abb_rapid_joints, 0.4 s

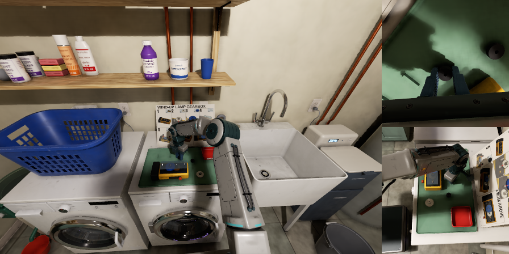R joints 4 58 33 74 -34 57 -104, 669 159 23, 0 0 -100, -66 -75 0, 24. Torso joints 536. Base. Camera 12 143 716, 82 -7 -57, -9 -100 0
MoveAbsJ [3.9,58.3,33.2,74.1,-33.7,57.0,-103.8], vmax, fine, tool0;
g_MoveTo 23.8;
Set_torso [536.4];
Set_base [0.0,0.0,0.0];

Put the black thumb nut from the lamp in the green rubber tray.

MoveAbsJ [3.8,58.6,33.1,74.2,-33.8,56.7,-103.6], vmax, fine, tool0;
g_MoveTo 14.3;
